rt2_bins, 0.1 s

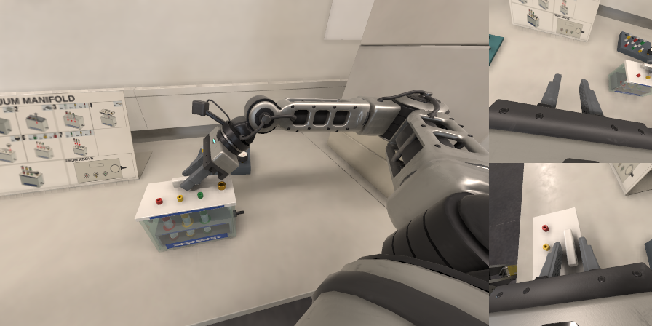R 405 -106 152, 31 70 -64, 92 -40 0, 30. L 373 254 260, 71 -34 -62, -43 -90 0, 32. Base. Head -35 36. Camera 111 -51 393, 66 -47 -59, -58 -82 0

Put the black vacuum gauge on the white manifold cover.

0 127 125 131 128 128 128 186 128 128 128 128 128 128 181 128 128 128 128 128
